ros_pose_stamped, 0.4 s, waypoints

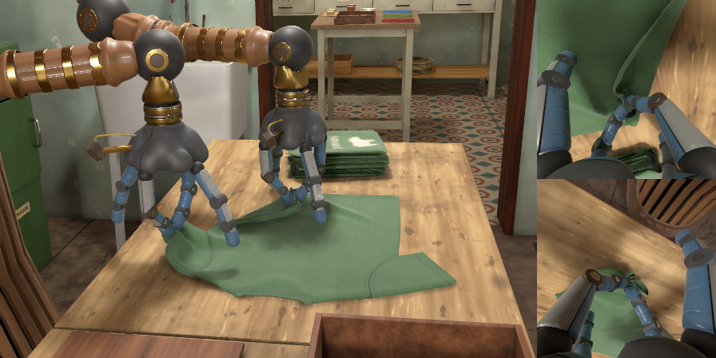R 397 -179 51, 0 0 -100, 43 90 0, 0, tips 0 -12 174, 116 0 177, 0 7 172, -116 0 177. L 599 19 27, 1 0 -100, -92 -39 -1, 0, tips 0 12 178, 116 0 177, 0 -6 174, -115 0 177. Camera 611 -1205 500, -5 94 -34, 100 4 -3
right_pose: {position: {x: 0.3967, y: -0.1786, z: 0.0515}, orientation: {x: -0.223, y: -0.975, z: 0.002, w: 0.001}}
right_gripper: {position: 0.0000}
right_thumb: {thumb_x: 0.0000, thumb_y: -0.0119, thumb_z: 0.1741}
right_index: {index_x: 0.1156, index_y: -0.0003, index_z: 0.1767}
right_middle: {middle_x: -0.0001, middle_y: 0.0066, middle_z: 0.1716}
right_ring: {ring_x: -0.1157, ring_y: 0.0000, ring_z: 0.1769}
left_pose: {position: {x: 0.5994, y: 0.0192, z: 0.0267}, orientation: {x: -0.834, y: 0.552, z: -0.003, w: 0.002}}
left_gripper: {position: 0.0000}
left_thumb: {thumb_x: 0.0000, thumb_y: 0.0121, thumb_z: 0.1778}
left_index: {index_x: 0.1158, index_y: 0.0000, index_z: 0.1772}
left_middle: {middle_x: -0.0003, middle_y: -0.0063, middle_z: 0.1737}
left_ring: {ring_x: -0.1152, ring_y: -0.0001, ring_z: 0.1767}

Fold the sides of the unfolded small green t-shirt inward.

right_pose: {position: {x: 0.3975, y: -0.1775, z: 0.0521}, orientation: {x: -0.223, y: -0.975, z: 0.002, w: 0.001}}
right_thumb: {thumb_x: 0.0000, thumb_y: 0.0035, thumb_z: 0.1637}
right_index: {index_x: 0.1152, index_y: -0.0003, index_z: 0.1769}
right_middle: {middle_x: -0.0003, middle_y: -0.0134, middle_z: 0.1566}
right_ring: {ring_x: -0.1164, ring_y: 0.0000, ring_z: 0.1761}
left_pose: {position: {x: 0.5910, y: 0.0261, z: 0.0454}, orientation: {x: -0.826, y: 0.562, z: -0.021, w: 0.028}}
left_thumb: {thumb_x: 0.0000, thumb_y: -0.0106, thumb_z: 0.1620}
left_index: {index_x: 0.1164, index_y: 0.0000, index_z: 0.1769}
left_middle: {middle_x: -0.0003, middle_y: 0.0188, middle_z: 0.1546}
left_ring: {ring_x: -0.1153, ring_y: -0.0001, ring_z: 0.1766}
